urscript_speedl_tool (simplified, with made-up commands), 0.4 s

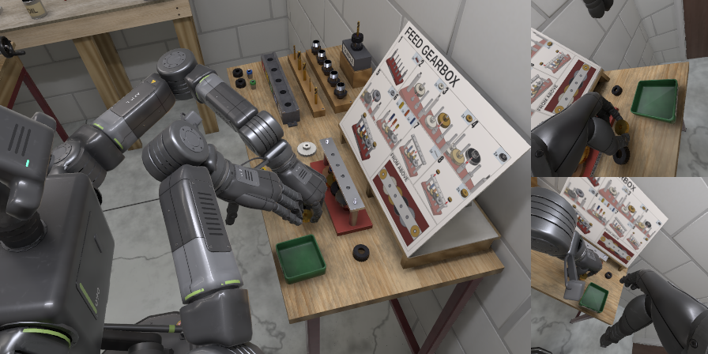R -64 572 423, 0 100 0, 99 0 14, 96, tips 15 -12 123, 21 106 124, 4 106 125, -13 107 122, -28 104 102. L 17 729 528, 0 100 0, -85 0 53, 13, tips 15 -27 124, 15 -65 126, 7 -45 63, -10 -42 56, -22 -42 51. Base. Camera 782, -8 74 66, 99 10 0

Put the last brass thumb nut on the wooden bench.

right: speedl(in_tool([0.000, 0.000, 0.000, 0.00, 0.00, 0.00]), a=5)
right: rq_move(0)
right: set_thumb([0.000, 0.000, 0.000])
right: set_index([0.000, 0.000, 0.000])
right: set_middle([0.000, 0.000, 0.000])
right: set_ring([0.000, 0.000, 0.000])
right: set_little([0.000, 0.000, 0.000])
left: speedl(in_tool([0.000, 0.001, 0.057, 0.00, 0.00, 0.00]), a=5)
left: rq_move(255)
left: set_thumb([0.000, 0.000, 0.000])
left: set_index([0.000, 0.000, 0.000])
left: set_middle([0.000, 0.000, 0.000])
left: set_ring([0.000, 0.000, 0.000])
left: set_little([0.000, 0.000, 0.000])
set_base([0.000, 0.000, 0.000])
